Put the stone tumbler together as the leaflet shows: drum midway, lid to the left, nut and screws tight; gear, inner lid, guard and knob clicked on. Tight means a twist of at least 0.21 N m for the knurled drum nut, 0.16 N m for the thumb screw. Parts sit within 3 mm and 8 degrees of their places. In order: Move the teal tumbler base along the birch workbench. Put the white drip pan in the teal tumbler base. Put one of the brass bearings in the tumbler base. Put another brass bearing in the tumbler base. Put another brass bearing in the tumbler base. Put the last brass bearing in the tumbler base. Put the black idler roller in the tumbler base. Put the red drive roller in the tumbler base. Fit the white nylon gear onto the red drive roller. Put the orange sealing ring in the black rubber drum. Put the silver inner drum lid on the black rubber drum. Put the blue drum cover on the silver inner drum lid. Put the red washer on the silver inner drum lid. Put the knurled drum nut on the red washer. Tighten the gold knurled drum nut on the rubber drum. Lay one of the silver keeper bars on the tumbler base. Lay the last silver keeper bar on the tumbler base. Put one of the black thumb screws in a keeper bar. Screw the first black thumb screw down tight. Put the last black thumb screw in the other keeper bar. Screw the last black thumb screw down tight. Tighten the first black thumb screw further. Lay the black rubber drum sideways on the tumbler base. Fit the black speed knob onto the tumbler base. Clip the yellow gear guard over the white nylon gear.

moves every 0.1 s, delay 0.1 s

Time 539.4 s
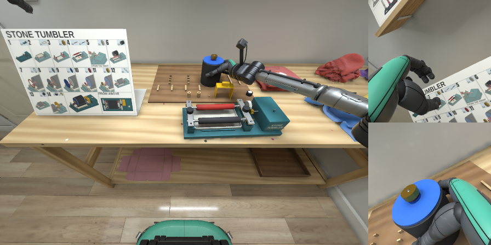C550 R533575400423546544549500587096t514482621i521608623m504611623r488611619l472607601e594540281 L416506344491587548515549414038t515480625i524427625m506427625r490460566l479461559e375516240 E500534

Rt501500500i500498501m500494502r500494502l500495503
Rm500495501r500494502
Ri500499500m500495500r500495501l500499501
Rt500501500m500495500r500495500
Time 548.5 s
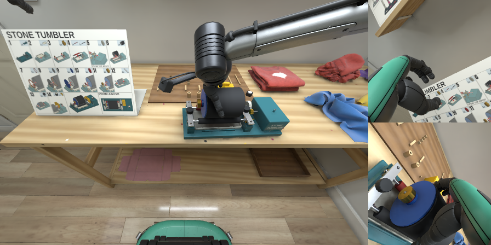C550 R525564329544590502495500600096t515481620i521612621m504612622r487612618l472610598e584496277 L416506344491587548515549414038t515480625i524427625m506427625r490460566l479461559e375516240 E500534

R485470499
R484468499
R486471499e488488497
R490478499
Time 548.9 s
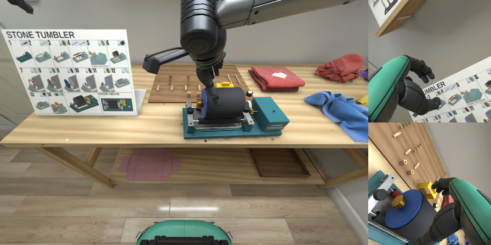C550 R519552329544590502495500600096t515482620i521612621m504612622r487612618l472610598e580492277 L416506344491587548515549414038t515480625i524427625m506427625r490460566l479461559e375516240 E500534

R495489499
R498496499
R500499500
hold
hold
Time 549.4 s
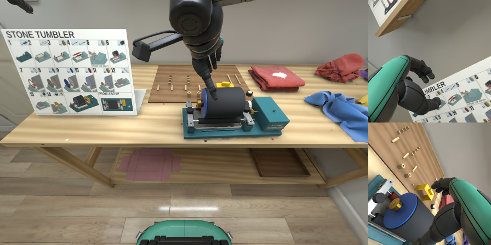C550 R517549329544590502495500600096t515482620i521612621m504612622r487612618l472610598e578490276 L416506344491587548515549414038t515480625i524427625m506427625r490460566l479461559e375516240 E500534

hold
Rt500501501i501498502m500499501r500492502l500498501
Rt500503502i502496503m501497502r501459499l500482508
Rt500505502i502495503m502495502r502433473l505445502
Rt500505502i502495502m502495502r502443454l507434475
Ri501497501r502473454l505454457
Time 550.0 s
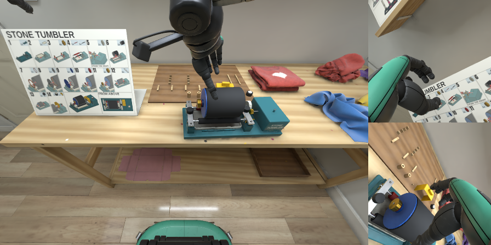C550 R517549329544590502495500600096t515485622i523609623m505609624r488566614l474584607e578490276 L416506344491587548515549414038t515480625i524427625m506427625r490460566l479461559e375516240 E500534

Rr501495474l502486465
Rl501499486
Rr500501497
Rl501500498
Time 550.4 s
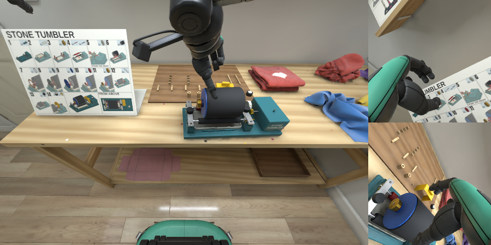C550 R517549329544590502495500600096t515488623i524606624m506606625r490540567l478539564e578490276 L416506344491587548515549414038t515480625i524427625m506427625r490460566l479461559e375516240 E500534

Rr500500499
R504500503500500501500t500510501i500491501m500494500l500500496
R513500509500499503500t500516501i500486501m500489500
R525499517499497505500t500516501i500486500m500487500
R537499525499496508500t500513500i500488500m500487500
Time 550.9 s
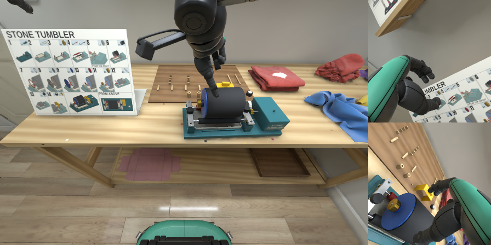C550 R521549331542591502494500600080t515500624i524594625m506598625r490540566l479539560e584493275 L416506344491587548515549414038t515480625i524427625m506427625r490460566l479461559e375516240 E500534

R545499530499496510500t500514500i500487500m500488500e542517484
R548500532499496511500t500513500i500487500m500488500e541519482
R548498532499495510500t500510500i500489500m500488500e536521483
R548499531499495510500t500503500i500495500m500490500e531521484
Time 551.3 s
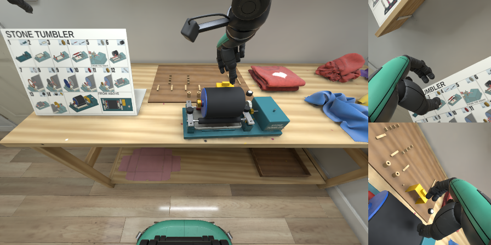C550 R535549342531595502489501599052t515515624i524579625m506584625r490540566l479539559e596498270 L416506343491587548514549414038t515480625i524427625m506427625r490460566l479461559e375516240 E500534

R548501530499496510500t500502500i500497500m500495500e525521487
R547503530499496511500m500499500e520519489
R544511529500496510500t501511498i499493499m500496499r500501498l500501499e515519493
R539523528500496508500t500499500i499500500m500499500r500501500l500501500
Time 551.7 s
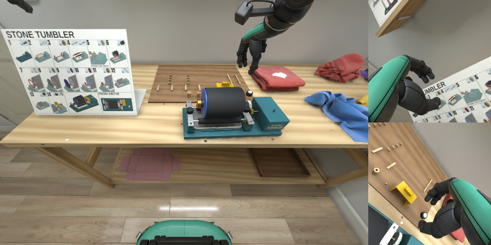C550 R556550356515599501481502598039t515520624i524573625m506575625r490540566l479539559e608508264 L416506344491587548515549414038t515480625i524427625m506427625r490460566l479461559e375516240 E500534

R534534526500497507500t500498500i500502500r500500501l500500501
R532538526500497507500t499496501
R529539524500497506500
R526538521500498506500
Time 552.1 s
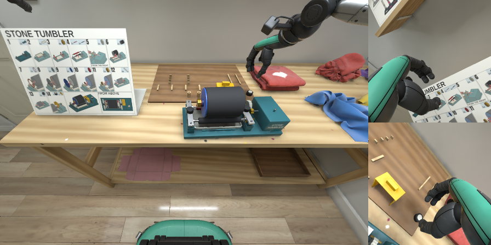C550 R570563367505600501477501597038t515520624i523573625m506573625r490540566l478539560e610517266 L416506343491587548515549414038t515480625i524427625m506427625r490460566l479461559e375516240 E500534

R519533516500499504500e497514507
R510525508500499502500e498508504
R502515502
hold
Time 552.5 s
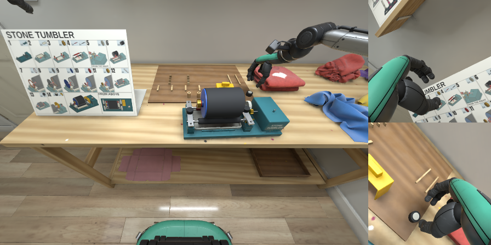C550 R576576372500600500474500597038t515520624i523573625m506573625r490540566l478539560e609522268 L416506344491587548514549414038t515480625i524427625m506427625r490460566l479461559e375516240 E500534

hold
R500499500
hold
R500500500
R499504500
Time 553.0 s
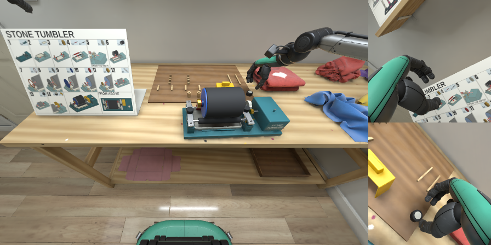C550 R576577372500600500474500597038t515520624i523573625m506573625r490540566l478539560e609522268 L416506343491587548515549414038t515480625i524427625m506427625r490460566l479461559e375516240 E500534

R500509500
R500515500500499500500
R501519500
R500519500
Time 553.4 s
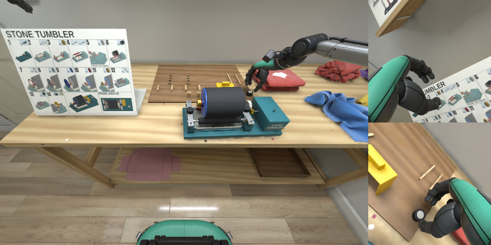C550 R576581372500600500474500596038t515520624i523573625m506573625r490540566l478539560e609523269 L416506343491587548515549414038t515480625i524427625m506427625r490460566l479461559e375516240 E500534

R500516500
R500512500
R500507500t500503500i500499500m500498500
R500504500t500506500i500496500m500495500
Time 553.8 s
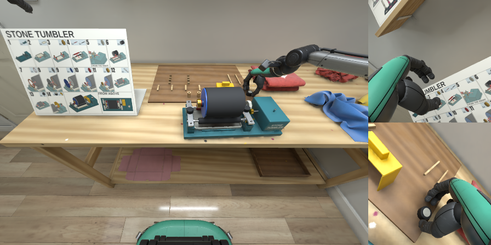C550 R576588372500600500474500596038t515520624i523573625m506573625r490540566l478539560e609525269 L416506343491587548515549414038t515480625i524427625m506427625r490460566l479461559e375516240 E500534

hold
Rt500505500i500496500m500495500
Rt500504500i500496500m500495500
Rt500504500i500496500m500495500
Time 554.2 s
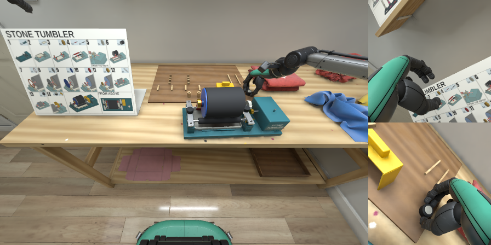C550 R576588372500600500474500596026t515527624i523569625m506567625r490540566l478539560e609526269 L416506343491587548515549414038t515480625i524427625m506427625r490460566l479461559e375516240 E500534

Rt500504500i500496500m500495500
Rt500499500i500498500m500501500
Rt500507498m500498499r500500499l501500499
R500499499t501514496i499496499m500495498r500500497l501500497
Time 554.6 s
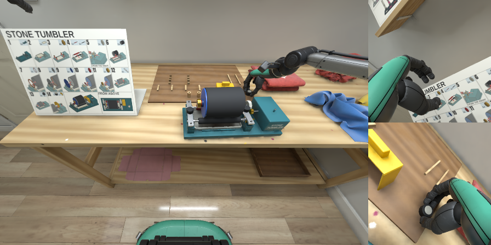C550 R576588372500600500474500596023t515528625i524566625m506565625r490540566l479539560e609526269 L416506343491587548515549414038t515480625i524427625m506427625r490460566l479461559e375516240 E500534

R500497499t501516495i499494498m500493497
R500493500t501514496r500500497l501500497
R500488500i499493498m500492497r500500497l501500497
R500482500r500500497
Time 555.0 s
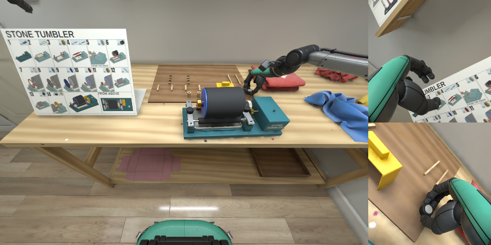C550 R576586372500600500474500596020t515530624i524566625m506565625r490540562l479539556e609525269 L416506343491587548515549414038t515480625i524427625m506427625r490460566l479461559e375516240 E500534

R500478500r500500497l500500498e500491498
R499479500r500500497l500500498e499490499
R499483499
R500491499r500501498l500501498
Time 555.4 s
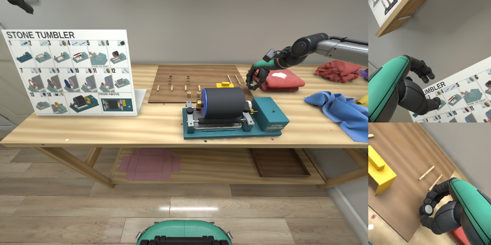C550 R576579372500600500474500596020t515530624i524566625m506565625r490540559l479539553e609522269 L416506344491587548515549414038t515480625i524427625m506427625r490460566l479461559e375516240 E500534

R500496500
hold
Rt501514496i499492498r500501499l500501499
hold
R500496496500499500500
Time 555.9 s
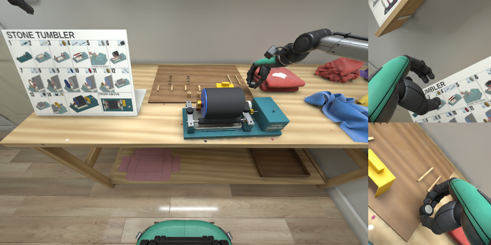C550 R576578372500600500474500596020t515530624i524566625m506565625r490541557l478541551e609522269 L416506344491587548515549414038t515480625i524427625m506427625r490460566l479461559e375516240 E500534

R500489490500497500500t501515496m499492497r499501499l500501499
R501478482500494501500
R501467473500491501500
R501464465500488501500t501516495m500492497r500501500
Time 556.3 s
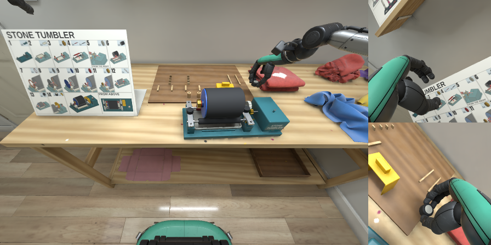C550 R576570366500600500466499594020t515530624i524566625m506564625r490542556l478542551e613521263 L416506344491587548515549414038t515480625i524427625m506427625r490460566l479461559e375516240 E500534

R500469459500486501500i499492498m500491497
R501480454500485501500
R500491450501483501500
R501498446500482501500
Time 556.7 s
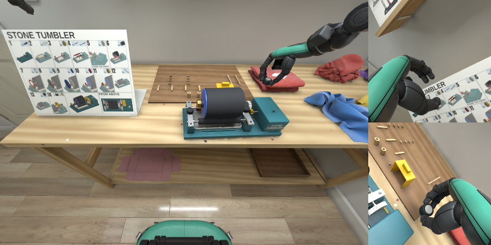C550 R577561351499600501451498587020t515530624i524566625m506564625r490543556l478542551e619522253 L416506344491587548515549414038t515480625i524427625m506427625r490460566l479461559e375516240 E500534

R501500445500481502500
R501503450500483502500
R500509460500486501500
R500513473499491501500
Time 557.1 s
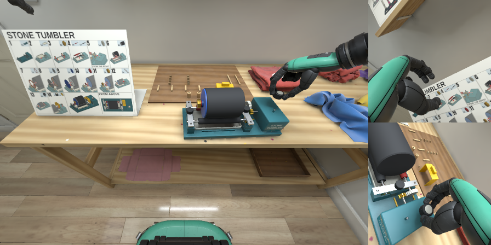C550 R577561330497600503431496573020t515530624i524565625m506564625r490543556l478542551e626527237 L416506344491587548515549414038t515480625i524427625m506427625r490460566l479461559e375516241 E500534

R500516487
R500514496
hold
hold
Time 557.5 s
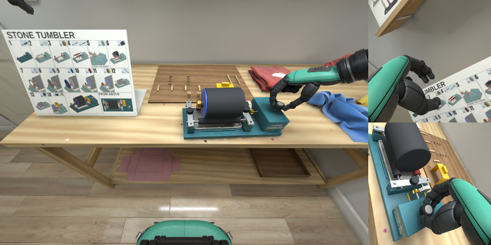C550 R577567325496600501427496569020t515530624i524565625m506564625r490543556l478542551e627530231 L416506344491587548515549414038t515480625i524427625m506427625r490460566l479461559e375516240 E500534

hold
R499503500500498499500
R499506501501497498500
R499507501
R499505501
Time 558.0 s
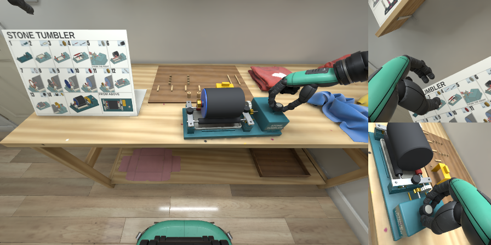C550 R577568326497600502426497567020t515530624i524565625m506564625r490543556l478542551e627530232 L416506344491587548515549414038t515480625i524427625m506427625r490460566l479461559e375516240 E500534

R500503500
R500503500
R500503500
R500503500
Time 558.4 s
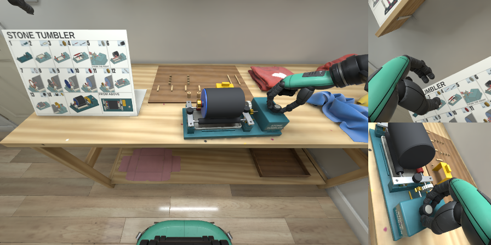C550 R577570326497600502426497567020t515530624i524565625m506564625r490543556l478542551e627530232 L416506344491587548515549414038t515480625i524427625m506427625r490460566l479461559e375516240 E500534

hold
hold
hold
R500501500
R500503500
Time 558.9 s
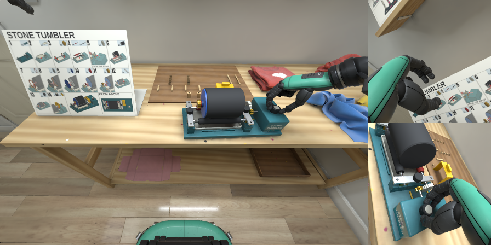C550 R577571326497600502426497567020t515530624i524565625m506564625r490543556l478542551e627530232 L416506344491587548515549414038t515480625i524427625m506427625r490460566l479461559e375516240 E500534

R500505500
R500505500
R500506500
R500507500
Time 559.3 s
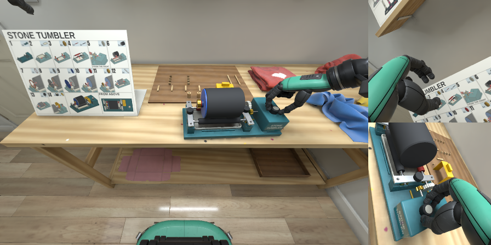C550 R577572326497600502426496567020t515530624i524565625m506564625r490543556l478542551e627530232 L416506344491587548515549414038t515480625i524427625m506427625r490460566l479461559e375516241 E500534

R500507500500500500500
hold
R500505501
R500503501
R500500500
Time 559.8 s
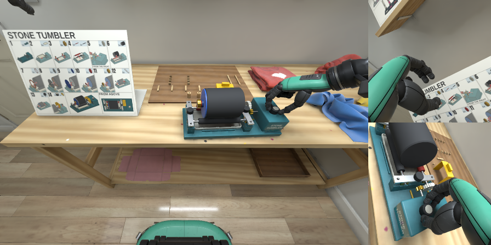C550 R577572326498600502426497567020t515530624i524565625m506564625r490543556l478542551e627530232 L416506344491587548515549414038t515480625i524427625m506427625r490460566l479461559e375516241 E500534

R500498500
hold
hold
hold
R500500500t501520494i498489497m500490496
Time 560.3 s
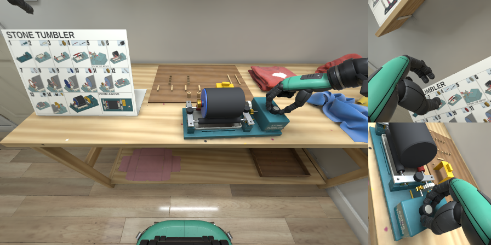C550 R576572326498600502426497567020t515530624i524565625m506564625r490543556l478542551e627530232 L416506344491587548515549414038t515480625i524427625m506427625r490460566l479461559e375516240 E500534

R500502500t501521493m500489495
R500504500
R500506500
R500508501
R500509501
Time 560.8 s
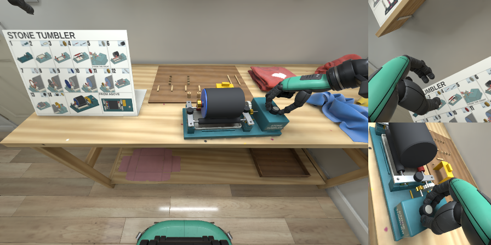C550 R577572326498600503426496567019t515530624i524565625m506564625r490543556l478542551e627530232 L416506344491587548515549414038t515480625i524427625m506427625r490460566l479461559e375516241 E500534

hold
hold
R500506500
R500503500
R500500500
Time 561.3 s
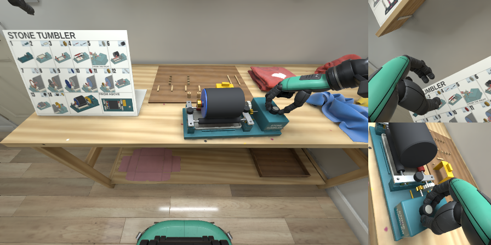C550 R577572326498600502426497567019t515530624i524565625m506564625r490543556l478542551e627530232 L416506344491587548515549414038t515480625i524427625m506427625r490460566l479461559e375516241 E500534

R500498500
hold
R500498500
hold
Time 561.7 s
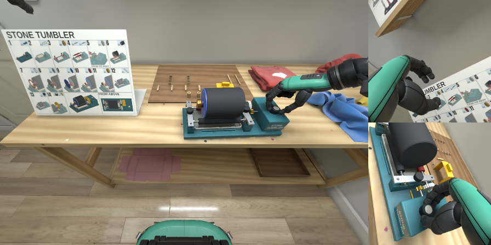C550 R576572326497600502426497567020t515530624i524565625m506564625r490543556l478542551e627530232 L416506344491587548515549414038t515480625i524427625m506427625r490460566l479461559e375516240 E500534

hold
R500499500t500516496i499492498m500492497
R500501500t500505499i499497499m500497499
Rt500499500i500501500m500501500
Ri500501500m500501500
Rt500498500i500502500m500502500
R500501500t500498500i500502500m500502500
R500497500t500494500i500506500m500506500r500499501l500499501
R500492500t500491500m500506500r500498504l501497503
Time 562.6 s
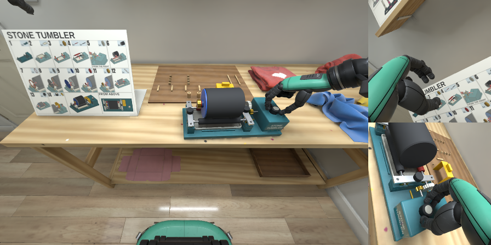C550 R576572326498600502426497567028t515526624i524569625m506568626r490542556l478542551e627530232 L416506344491587548515549414038t515480625i524427625m506427625r490460566l479461559e375516240 E500534

R499480501500501500500i500503500l500499504
R497470504500502500500t500504500i500496500m500496500r500499508l501499508
R490468512500507500500i500495500
R483475521499513500500i500495500m500495500
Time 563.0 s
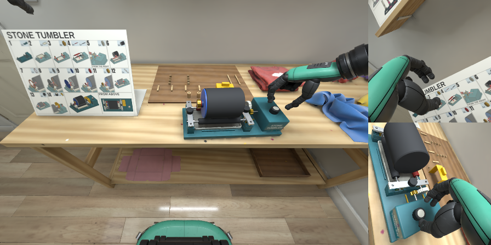C550 R576563327497600503427496568032t515523624i524570625m506569626r490540563l479539557e627529233 L416506344491587548515549414038t515480625i524427625m506427625r490460566l479461559e375516241 E500534

R478486528499517500500t500502500i500499500m500499500
R476493532500518500500t500508498i499496499m500495498r500500499l500500499
R475498532500519499500t500501500i500499500m500499500r500500501l500499500e488487532
R475500532500519499500t500507498i499495499m500496499r500500499l500500499e485485533
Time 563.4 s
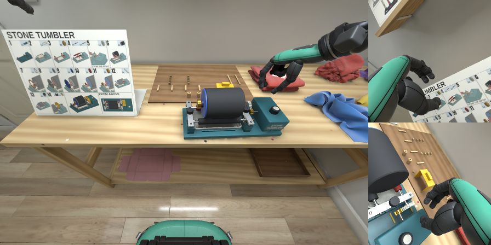C550 R566558340498600501448498585019t516530623i523565625m506564625r490540565l479539559e622524247 L416506344491587548515549414038t515480625i524427625m506427625r490460566l479461559e375516240 E500534

R475500532500519500500t499498501i500500501m500501501r500500501l500500501
R476501532500519500500
R476500532500519499500
R476500532500520499500
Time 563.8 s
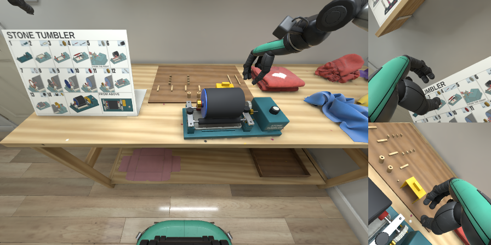C550 R557558351499600501469499595021t515529624i523565626m506565625r490540566l478539560e617520257 L416506344491587548515549414038t515480625i524427625m506427625r490460566l479461559e375516240 E500534

R475500532500520500500t500499500
R476501531500519500500e467488533
R478504528500517499500
R483507523500514499500
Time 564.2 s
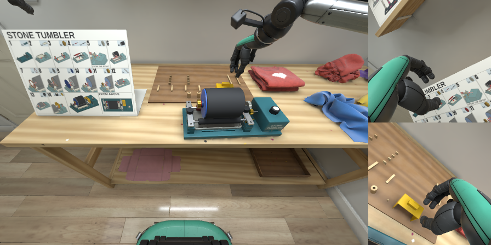C550 R546558365500600500498500600022t515528624i523565626m506565625r490540566l478539560e602515274 L416506344491587548515549414038t515480625i524427625m506427625r490460566l479461559e375516240 E500534

R490512514500508500500
R497513506500504500500
R500510501
hold
